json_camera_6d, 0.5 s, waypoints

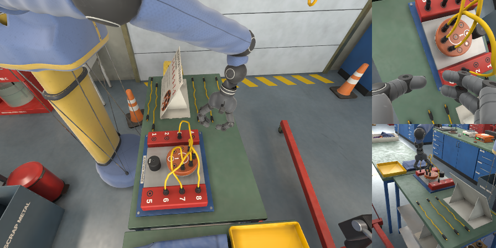R 119 10 791, -22 74 64, -93 -35 9, 27, tips 0 -25 159, 15 24 160, -15 24 160. Base. Camera 808, -1 -66 -75
{"arm": {"position": [0.119, 0.010, 0.791], "rotation": [-0.292, 0.575, -0.765, -0.931, -0.353, 0.090], "gripper": 0.027, "thumb": [0.000, -0.025, 0.159], "index": [0.015, 0.024, 0.160], "middle": [-0.015, 0.024, 0.160]}, "base": [0.000, 0.000, 0.000]}

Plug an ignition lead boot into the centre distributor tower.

{"arm": {"position": [0.101, -0.043, 0.966], "rotation": [-0.047, 0.479, -0.877, -0.993, -0.119, -0.012], "gripper": 0.027, "thumb": [0.000, -0.026, 0.159], "index": [0.015, 0.025, 0.160], "middle": [-0.015, 0.024, 0.160]}, "base": [0.000, 0.000, 0.000]}
